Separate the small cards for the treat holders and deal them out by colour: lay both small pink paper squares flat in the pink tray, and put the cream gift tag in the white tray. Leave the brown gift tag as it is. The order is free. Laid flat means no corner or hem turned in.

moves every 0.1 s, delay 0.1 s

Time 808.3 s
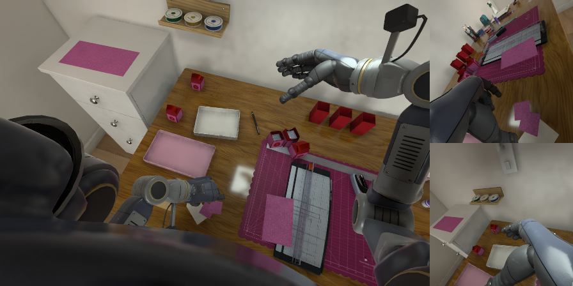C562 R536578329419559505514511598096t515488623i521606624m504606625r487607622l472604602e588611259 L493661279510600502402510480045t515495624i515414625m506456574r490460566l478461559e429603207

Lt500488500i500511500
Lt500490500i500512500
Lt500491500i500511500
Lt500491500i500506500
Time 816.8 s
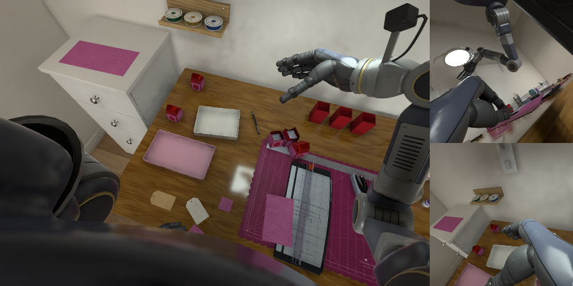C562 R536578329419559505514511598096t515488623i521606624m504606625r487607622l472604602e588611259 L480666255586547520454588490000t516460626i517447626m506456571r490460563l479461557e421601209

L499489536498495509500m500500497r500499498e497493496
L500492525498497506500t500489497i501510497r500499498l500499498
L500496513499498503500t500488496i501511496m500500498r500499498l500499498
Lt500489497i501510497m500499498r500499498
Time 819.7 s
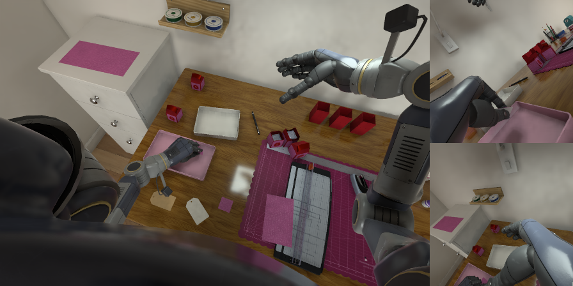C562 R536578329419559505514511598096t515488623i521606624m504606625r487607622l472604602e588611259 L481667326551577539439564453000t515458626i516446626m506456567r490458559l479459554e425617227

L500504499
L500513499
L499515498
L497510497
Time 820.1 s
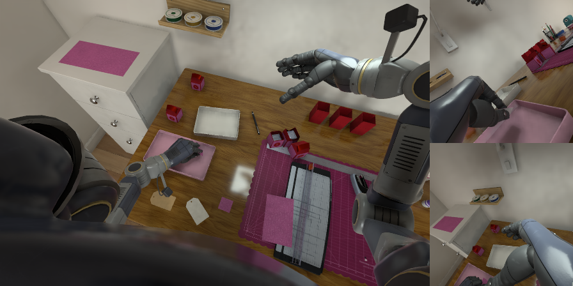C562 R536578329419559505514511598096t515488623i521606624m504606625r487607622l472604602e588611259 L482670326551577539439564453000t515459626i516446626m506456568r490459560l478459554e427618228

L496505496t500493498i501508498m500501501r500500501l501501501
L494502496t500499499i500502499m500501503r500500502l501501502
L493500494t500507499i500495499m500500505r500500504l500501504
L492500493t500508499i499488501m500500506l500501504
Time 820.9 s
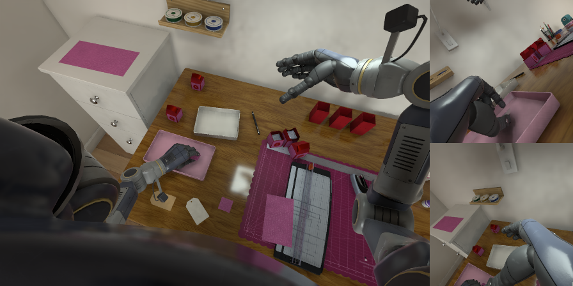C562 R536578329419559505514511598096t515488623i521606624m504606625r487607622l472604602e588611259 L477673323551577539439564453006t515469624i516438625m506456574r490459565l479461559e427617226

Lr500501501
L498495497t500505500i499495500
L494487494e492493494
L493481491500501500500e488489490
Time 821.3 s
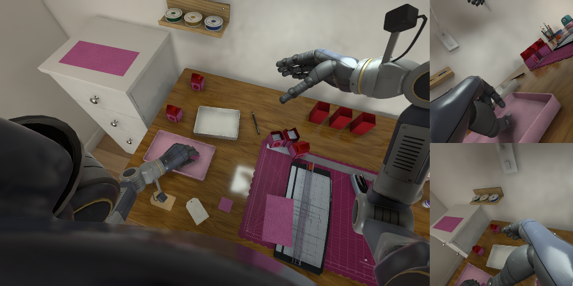C562 R536578329419559505514511598096t515488623i521606624m504606625r487607622l472604602e588611259 L476670322551577539439564453011t515472625i515435625m506456574r490460566l478461560e425615224

L494477486500503500500e488487489
L502481480500507500500e488487491
L516490474501512500500e488491497
L525496471500516500500
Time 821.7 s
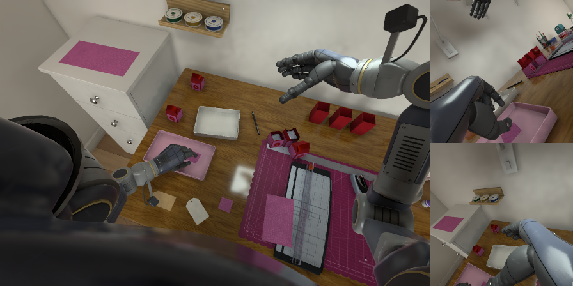C562 R536578329419559505514511598096t515488623i521606624m504606625r487607622l472604602e588611259 L478662314555577533434564461013t515474624i515433625m506456574r490460566l478461560e420610220

L528498470500517500500
L528498470500517499500
L528498470500517499500e489499510
L528499470500516500500e489501512
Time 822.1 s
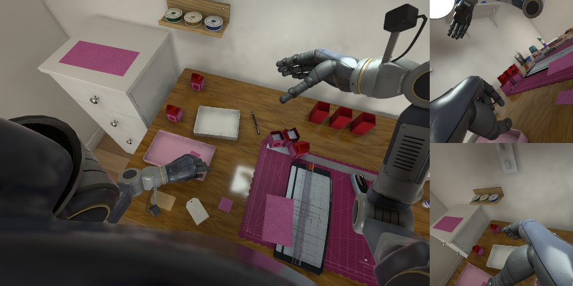C562 R536578329419559505514511598096t515488623i521606624m504606625r487607622l472604602e588611259 L491662300562577518426564479013t515474624i515433625m506456574r490460566l478461560e415609223

L529502469500516500500e492503513
L529505470500516500500e495506515
L527508471500515500500e498507515
L524510474500512500500e500508513
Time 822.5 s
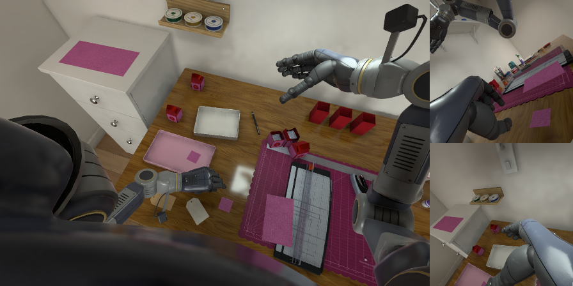C562 R536578329419559505514511598096t515488623i521606624m504606625r487607622l472604602e588611259 L503664286564577503423564497013t515474624i515433625m506456574r490460566l478461560e413611229

L520510478500509500500
L513508485500506500500
hold
hold
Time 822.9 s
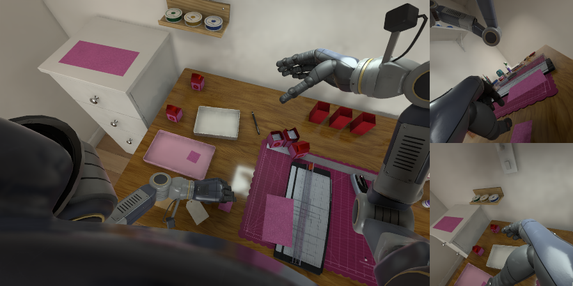C562 R536578329419559505514511598096t515488623i521606624m504606625r487607622l472604602e588611259 L510667279564577497423564504013t515474624i515433625m506456574r490460566l478461560e413613232

hold
L500509499
L501517500
L501515500
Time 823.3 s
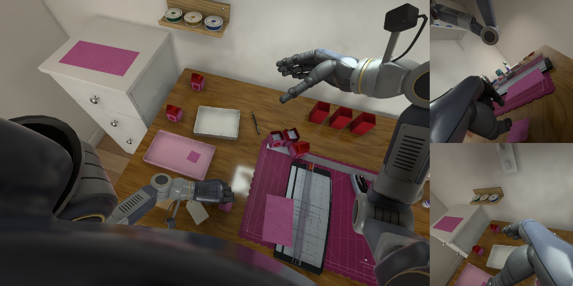C562 R536578329419559505514511598096t515488623i521606624m504606625r487607622l472604602e588611259 L510671280564577497423564504013t515474624i515433625m506456574r490460566l478461560e415614233

L499509498
L496504492500499500500
L492502485500497500500
L488501477500495499500e492484481
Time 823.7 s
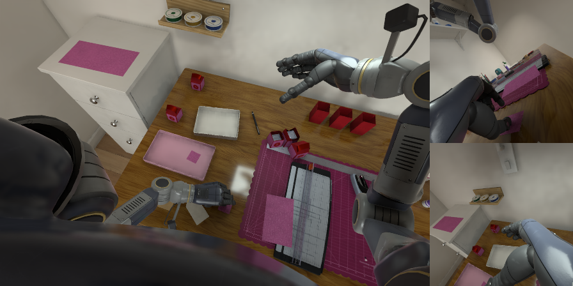C562 R536578329419559505514511598096t515488623i521606624m504606625r487607622l472604602e588611259 L508673276564577498423564503011t515471624i515433625m506456574r490460566l478461560e415613230

L485500471500494499500t500504500
L483500467500494499500t500504501
L483500466500493499500t501505501
L483500465500493499500e502475470
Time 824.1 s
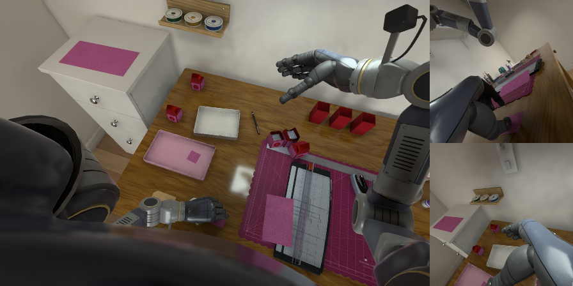C562 R536578329419559505514511598096t515488623i521606624m504606625r487607622l472604602e588611259 L501674264565576504425565495012t515472624i515433625m506456574r490460566l478461560e414603217

L483500465500494499500t501505501e504476473
L484501467500494499500e507477475
L485501470500494499500e508480479
L488501476500495499500t501505501
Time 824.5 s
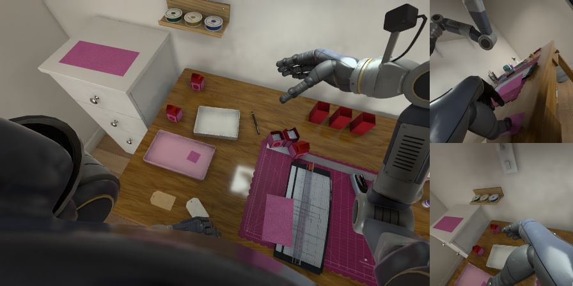C562 R536578329419559505514511598096t515488623i521606624m504606625r487607622l472604602e588611259 L494673250566575511426567488012t515472624i515433625m506456574r490460566l478461560e416593206

L492500483500497500500
L496500490
L498501496t500505501
Lt500505501
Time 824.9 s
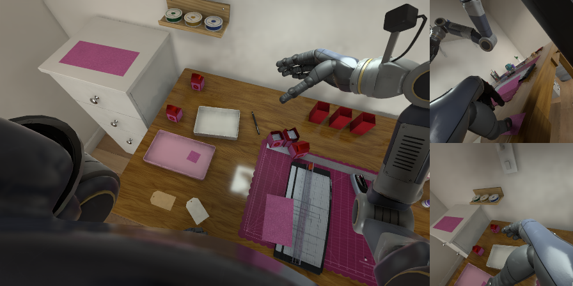C562 R536578329419559505514511598096t515488623i521606624m504606625r487607622l472604602e588611259 L492673246565575513427567486013t515473624i515433625m506456574r490460566l478461560e418590203

hold
L499500499t500506501
L499495499
L499491498500500499500
L496492492501500493500t500501500
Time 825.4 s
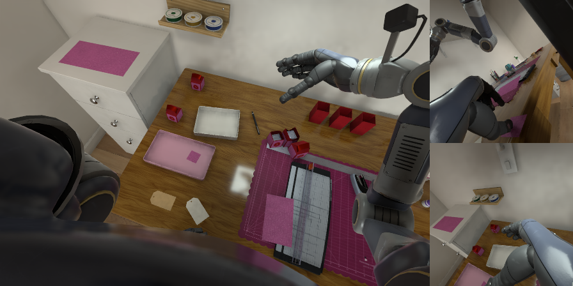C562 R536578329419559505514511598096t515488623i521606624m504606625r487607622l472604602e588611259 L492671245566574512427567486018t515478625i515433625m506456574r490460566l478461560e417588203

L491495484502500488500t500497499
L489501478503500486500t500496499
L488507477503500485500
L490514482503500485500t500498500e513528513
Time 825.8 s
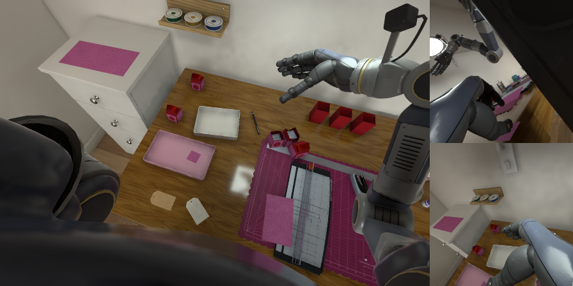C562 R536578329419559505514511598096t515488623i521606624m504606625r487607622l472604602e588611259 L488671237579559515442581489015t515475624i515433625m506456574r490460566l478461560e419593205

L493518490503500486500e515535520
L496519499503500486500e516539527
L497518506502501487500e527539526
L499510513501501492500
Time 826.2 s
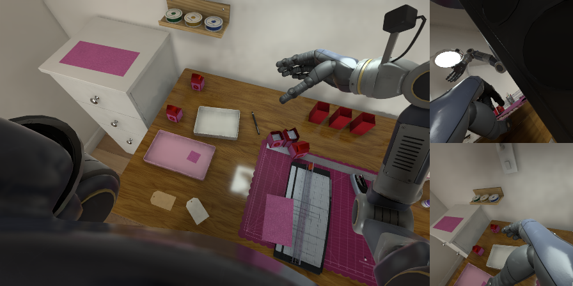C562 R536578329419559505514511598096t515488623i521606624m504606625r487607622l472604602e588611259 L486678236590540518461592492014t515474625i515433625m506456574r490460566l478461560e428609214

L501502516
L501500511500501500500
L501500506
L500500503
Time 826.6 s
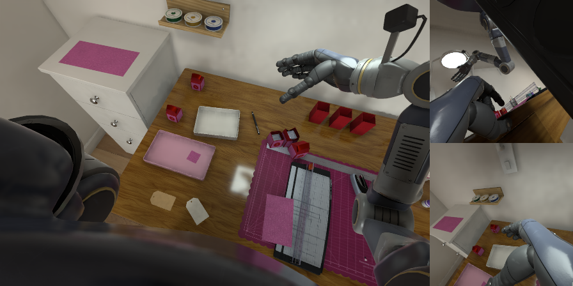C562 R536578329419559505514511598096t515488623i521606624m504606625r487607622l472604602e588611259 L486678241591537517463593493014t515474625i515433625m506456574r490460566l478461560e430612217

hold
hold
Lt500495500i500503500
Li500504500
Lt499495500i500504500
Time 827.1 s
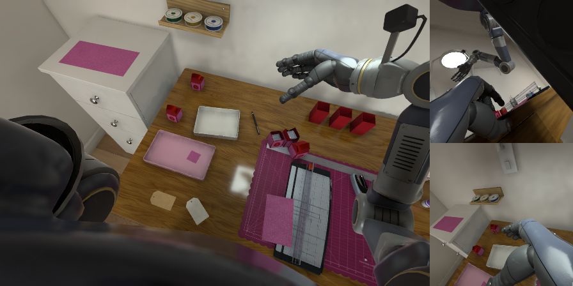C562 R536578329419559505514511598096t515488623i521606624m504606625r487607622l472604602e588611259 L486678241591538517463593493011t516472625i515434625m506456574r490460566l478461560e430612217

Lt499495500i500504500
Lt499495500i500504500
Lt499494499i500504500
Lt499494499i500505500
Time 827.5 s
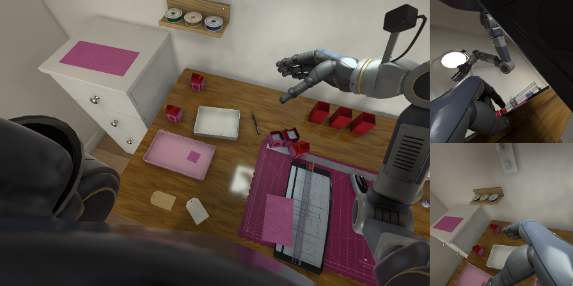C562 R536578329419559505514511598096t515488623i521606624m504606625r487607622l472604602e588611259 L486678241591538517463593493004t516467625i515439625m506457574r490460566l478461560e430612217

Lt499494499i501505500
Li501505500
Lt499496500i501505500
Lt498496500i500505500
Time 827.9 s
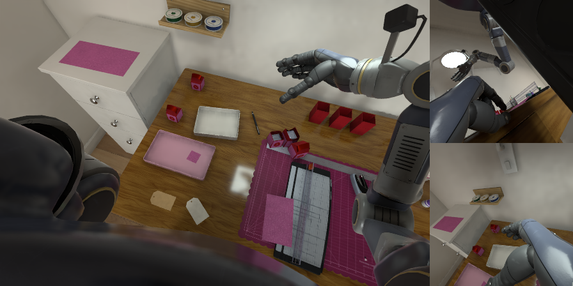C562 R536578329419559505514511598096t515488623i521606624m504606625r487607622l472604602e588611259 L486678241591538517463593493000t517462624i516445626m506457574r490460566l478461560e430612217

Lt498495500i500505499
Lt499494500i501506499
L500497500t499492499i501506498
L501492500
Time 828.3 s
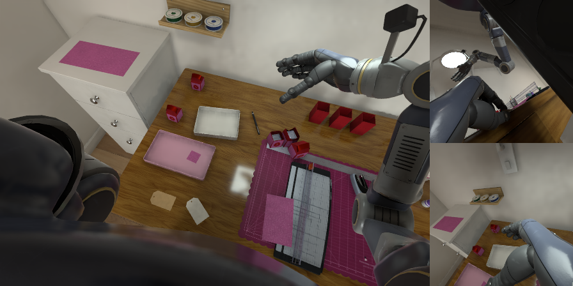C562 R536578329419559505514511598096t515488623i521606624m504606625r487607622l472604602e588611259 L486678241591538517463593493000t517461626i516447626m506457574r490460566l478461560e430611216

L501484501t499493497i501505498
L500478505t499489496i502509497m500500497r500500498l501499498
L499478516499498504500r500500497e494481482
L498479530498496508500i501510497m500500497l501500497e494480483
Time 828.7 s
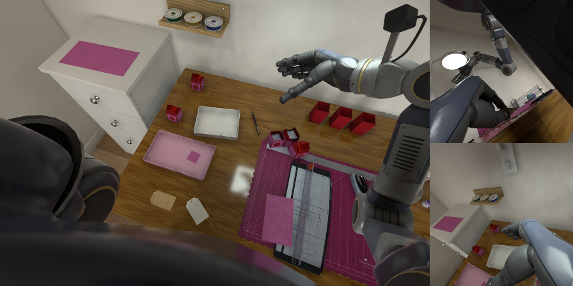C562 R536578329419559505514511598096t515488623i521606624m504606625r487607622l472604602e588611259 L486671243591539518462592493000t517460626i517447626m506456573r490460565l479461559e428605209

L498482539498496510500t499490496i501509497m500500497r500500497l500500498e497484487
L498486541498496510500t499489496m500500497r500500497l500500498e499490492
L498489534498496508500m500500497r500500497l500500498e499494495
L498492524499496506500m500500497r500500497l500499498e499496497
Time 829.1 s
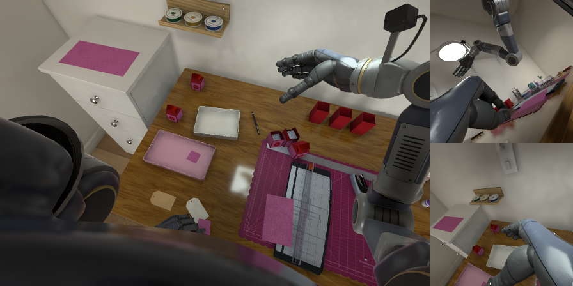C562 R536578329419559505514511598096t515488623i521606624m504606625r487607622l472604602e588611259 L485664260583552521449585487000t517461625i517448626m506456569r490460561l479460556e427600205

L499496512m500500497l500499498
L499499503t499491497i501507498r500499498l500499498
Li500506498r499498500l500500499
Lm500500501
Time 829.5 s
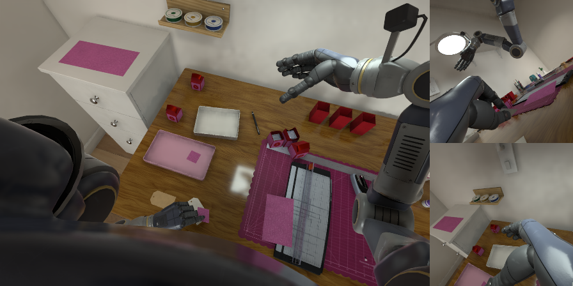C562 R536578329419559505514511598096t515488623i521606624m504606625r487607622l472604602e588611259 L485662265580556523446583485000t517460625i517447626m506456566r490460559l479459553e427599205

Lt499492498i501506498l500500501
Lm500500502r500500501
L500500500
L497497508499498502500t499491497
L493494518499495504500
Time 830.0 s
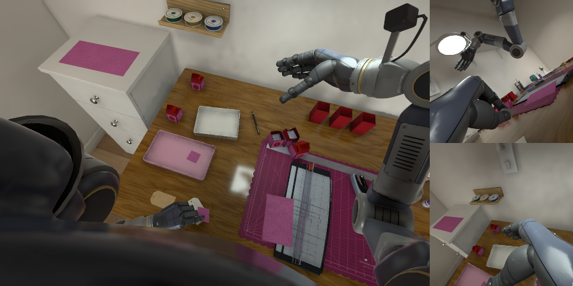C562 R536578329419559505514511598096t515488623i521606624m504606625r487607622l472604602e588611259 L485662266580556523446583485000t517461626i517448626m506456568r490458560l478459554e427599205

L489491529498493505500
L487489538498492506500
L486490543498491506500e498504504
L485492544497491506500
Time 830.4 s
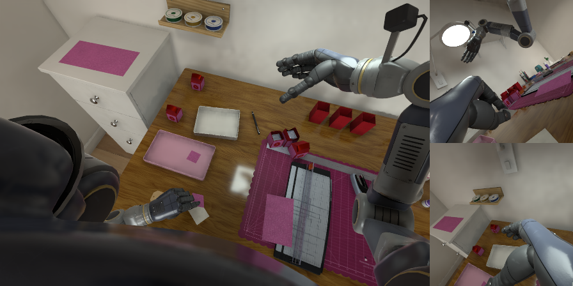C562 R536578329419559505514511598096t515488623i521606624m504606625r487607622l472604602e588611259 L480659281572563529442578476000t517461625i517448626m506456568r490458560l478459554e427600205

L484494545497491506500
L484497545498491505500t499490497i501506498
L485498544498492505500t499489497i501507498e495515517
L485499544498492505500t499488497i501508498m500500499r500500499e493515520
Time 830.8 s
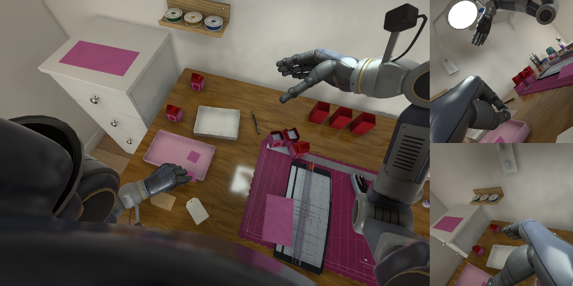C562 R536578329419559505514511598096t515488623i521606624m504606625r487607622l472604602e588611259 L472657301562570535439571465000t517461625i517448626m506456568r490458560l478459554e425606212

L484500544498492505500i501509497m500499498l501500499e495516522
L484503543497493505500r500499498e497517525
L486510539498495504500m500499498e499519527
L488517534499496502500r500499498l500499499e502519528
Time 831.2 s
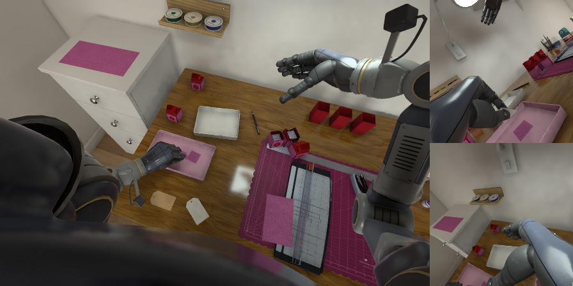C562 R536578329419559505514511598096t515488623i521606624m504606625r487607622l472604602e588611259 L466658321553576538438565456000t517459626i516446626m506455566r490458559l479459553e424614223

L491519525
L494517517
L497510508t499491497i502509497
L499503501t499493498i501508498m500501501r500501501l500501501
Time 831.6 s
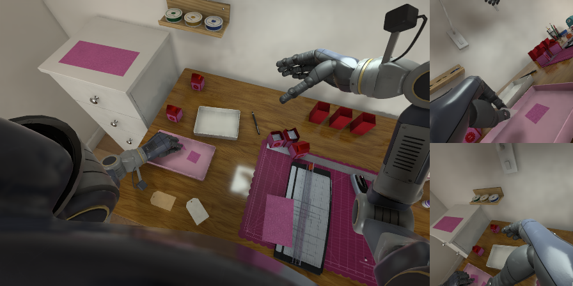C562 R536578329419559505514511598096t515488623i521606624m504606625r487607622l472604602e588611259 L462666332552576538439565454000t517459626i516446626m506455565r490457558l478458552e426619231

L499500499500499501500
Lm500501502r500501502l501501502
hold
L500500499t499492497m500500502
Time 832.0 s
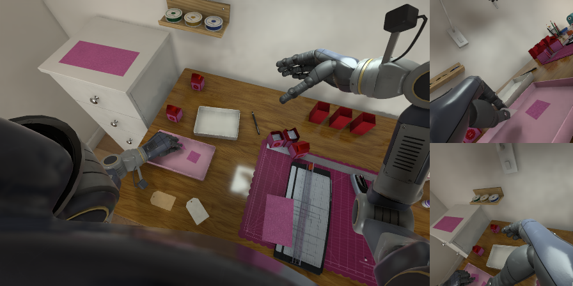C562 R536578329419559505514511598096t515488623i521606624m504606625r487607622l472604602e588611259 L462667332551577539439564453000t517460626i516447626m506456567r490459559l479460554e426619231

L500507499r500500501
L500515499
L499514498
L497509497
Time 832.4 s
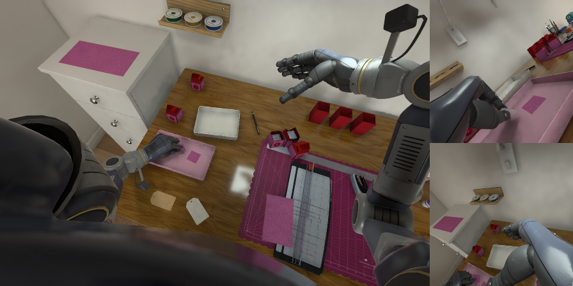C562 R536578329419559505514511598096t515488623i521606624m504606625r487607622l472604602e588611259 L462671332551577539439564453000t517460625i516448626m506456568r490459560l479460554e428621233

L495504496t499495498i501503499m500500501r500500501l500500501
L494501494t499502499i500497500m500500504r500500502l501501502
L491500492t498507499i498488501m500500506r500499503l501502503
L489499491t498507499i498489500r500500503l500502503
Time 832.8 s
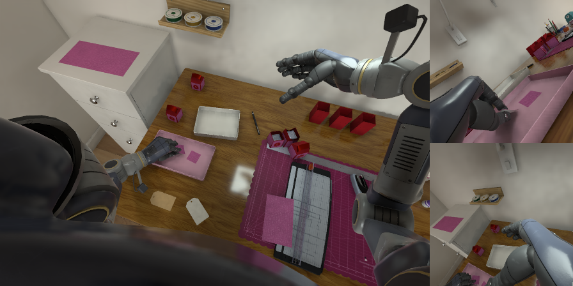C562 R536578329419559505514511598096t515488623i521606624m504606625r487607622l472604602e588611259 L459673329551577539439564453000t516463625i517447626m506456572r490459562l479461556e428620232

L493499493i499489499l500500502e495497497
Li500496498r500500502l500500501
Li500499499r500501501l500500501
Lr500501501l500500501
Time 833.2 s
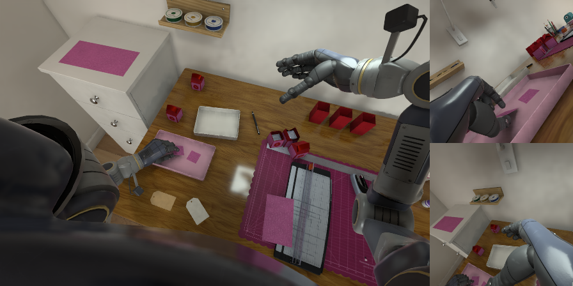C562 R536578329419559505514511598096t515488623i521606624m504606625r487607622l472604602e588611259 L457672328551577539439564453006t515468624i516438625m506456574r490459565l479462559e426619231

Lr500501501
hold
L498496498t500505500i499494500
L494488495
L492481491
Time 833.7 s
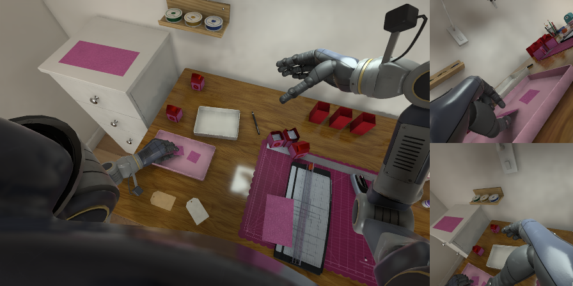C562 R536578329419559505514511598096t515488623i521606624m504606625r487607622l472604602e588611259 L456670327551577539439564453011t515472624i515435625m506456574r490460566l479461559e426618229

L493478486500501500500i500498500
L499480478500503500500
L510488468500505501500e495483477
L518495462499506502500e496480475
